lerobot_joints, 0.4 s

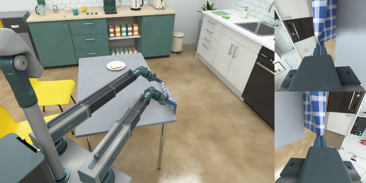R joints -7 106 115 -47 -60 -26, 802 -232 839, 57 -57 -59, 43 -41 80, 2. L joints -4 212 215 38 -49 -146, 1023 -10 838, 62 -51 -60, -39 46 -80, 4. Torso joints 492. Camera -264 -586 1763, 68 43 -59, 54 -84 0
{"right_j1.pos": -6.9, "right_j2.pos": 105.9, "right_j3.pos": 114.6, "right_j4.pos": -47.0, "right_j5.pos": -60.4, "right_j6.pos": -25.8, "right_grip.pos": 3, "left_j1.pos": -4.0, "left_j2.pos": 211.7, "left_j3.pos": 214.6, "left_j4.pos": 38.2, "left_j5.pos": -49.2, "left_j6.pos": -146.3, "left_grip.pos": 5, "t1.pos": 492.4}

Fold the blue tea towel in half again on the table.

{"right_j1.pos": -9.5, "right_j2.pos": 96.4, "right_j3.pos": 105.0, "right_j4.pos": -34.9, "right_j5.pos": -68.1, "right_j6.pos": -29.5, "right_grip.pos": 2, "left_j1.pos": -1.5, "left_j2.pos": 205.3, "left_j3.pos": 208.2, "left_j4.pos": 29.9, "left_j5.pos": -61.8, "left_j6.pos": -141.6, "left_grip.pos": 8, "t1.pos": 491.4}
